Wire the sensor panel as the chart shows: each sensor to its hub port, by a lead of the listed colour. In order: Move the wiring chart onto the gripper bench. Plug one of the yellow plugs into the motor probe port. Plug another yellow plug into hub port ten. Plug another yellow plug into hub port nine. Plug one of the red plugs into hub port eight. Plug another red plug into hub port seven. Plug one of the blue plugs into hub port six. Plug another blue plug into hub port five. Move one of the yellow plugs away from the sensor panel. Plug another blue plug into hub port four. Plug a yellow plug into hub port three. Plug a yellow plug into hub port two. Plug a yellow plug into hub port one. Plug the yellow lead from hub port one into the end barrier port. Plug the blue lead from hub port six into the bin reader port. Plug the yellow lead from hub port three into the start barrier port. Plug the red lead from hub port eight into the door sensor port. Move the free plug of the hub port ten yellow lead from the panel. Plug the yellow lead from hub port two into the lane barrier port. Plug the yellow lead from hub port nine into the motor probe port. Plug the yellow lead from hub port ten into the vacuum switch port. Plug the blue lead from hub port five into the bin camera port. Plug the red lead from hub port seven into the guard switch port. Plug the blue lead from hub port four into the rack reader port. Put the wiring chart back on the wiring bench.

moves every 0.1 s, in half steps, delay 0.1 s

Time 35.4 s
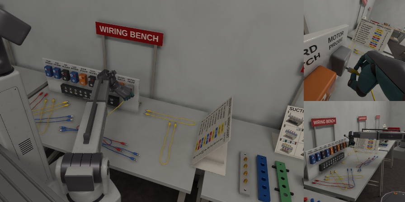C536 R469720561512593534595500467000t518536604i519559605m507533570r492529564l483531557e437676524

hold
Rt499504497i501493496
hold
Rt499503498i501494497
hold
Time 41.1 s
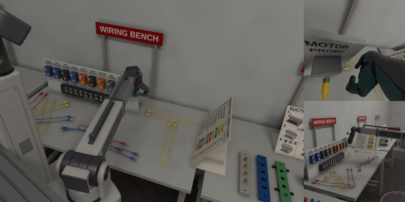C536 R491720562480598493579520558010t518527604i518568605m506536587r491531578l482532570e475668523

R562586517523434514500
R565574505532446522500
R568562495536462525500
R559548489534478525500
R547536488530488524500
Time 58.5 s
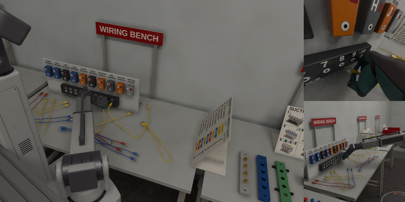C536 R422749575487590542595500530000t518535604i519559604m507534580r492529572l483531564e410701518

R502496500
hold
hold
R491488493500508500500t499502498i501496498
R483474483500518500500t499503498i501495498m500499497r500500497l501500498
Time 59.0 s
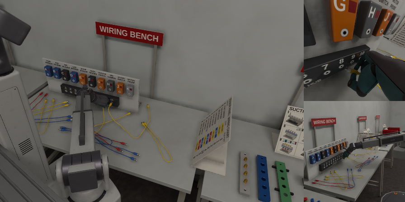C536 R422747575487590542595500530000t518535604i519560604m507534579r492530571l483531563e410700518

R481464467502536498500t499504497i501494497m500499496r500499496l501500497
R488468455502552498500t500505497i501493497m500499496r500499496l501500496
R503492456502560500500t500506496i501492496m500499496r500499496
R517520467500560502500t500507496i502491495m500499496r499500496l500500497
R525536492500548502500t500508495i502491495
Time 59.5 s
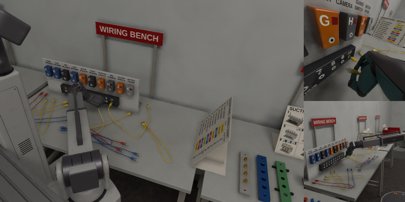C536 R420740566503589546600499495000t518535604i519559604m507533574r492529567l483531559e399695518

R527538518500530500500t500509494i502490494m500500497r499500497
R524526528500514500500t500508495i501492495
R516510527t500504497i501495497r500500498
R507502515t500503497i501496498
R504500506498500500500
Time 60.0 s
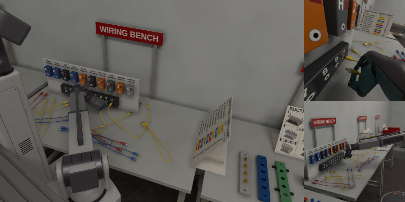C536 R425748569514589544595500470000t518535604i519559604m507532570r492528564l483531557e399701528

hold
hold
R507500508
R513502517
R516502521
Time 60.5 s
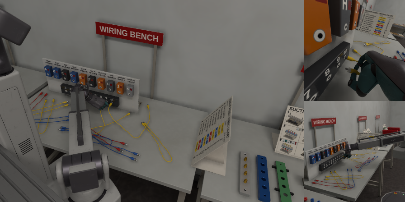C536 R426748570514589543595500470000t518536604i519559604m507532570r492528564l483531557e399701529

R514500521
R509498517
R507498513
R505498508
R504498506
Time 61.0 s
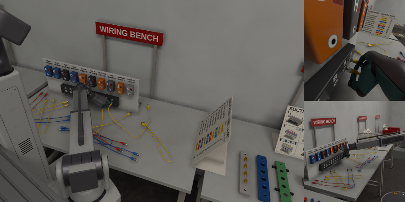C536 R428748575514589543595500470000t518536604i519559604m507532570r492528564l483531557e401701534

R502498506
R500496506
Rt500504497i501493496
Rt500505497i501492496
Rt500506496i501491495
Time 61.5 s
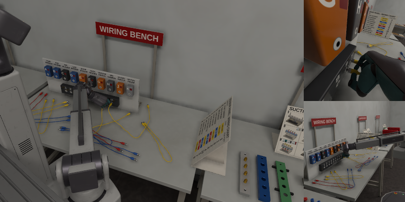C536 R428747576514589543595500470000t518536604i519559604m507532570r492528564l483531557e401701535

Rt500507496i502490495
Rt501510494i503488493
R502500504t502515490i504484489m500500501
Rt502516489
R505502508t502517489i504483489
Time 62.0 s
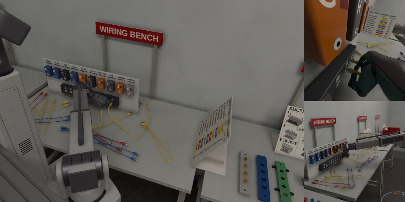C536 R428747576514589543595500470000t517536604i519558604m507532570r492528564l483531557e401701535

R507502511m500500499
R507500513
R507500515
R507502517t503518487i503485490
R507502517
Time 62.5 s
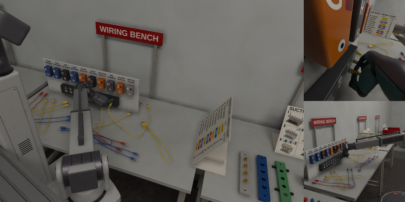C536 R429747577514589544595500470000t516536605i519557603m507532569r492528564l483531557e401701537

hold
hold
R507502511t505517488
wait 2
R504502506
R502500500
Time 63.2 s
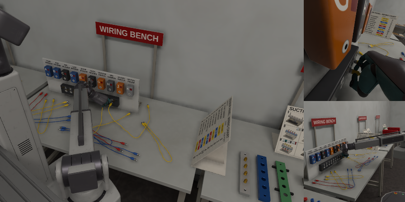C536 R429747578514589544595500470000t514537604i520557603m507532569r492528564l483531557e401701538

hold
hold
R502500498
R500502496
R500502496t503515489i502486491l501500500
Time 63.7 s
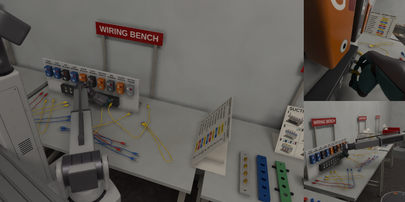C536 R429747578514589544595500470000t516536605i520557603m507532569r492528564l483531557e401701537

R500500496t502510494i501491495
Rt500504498i500497498r500500499l501500500
R500498498t499500500i500501500r500500501l500500501
Rt499499499r500500501
Rr499500500
Rt500499499i500500499r500500499
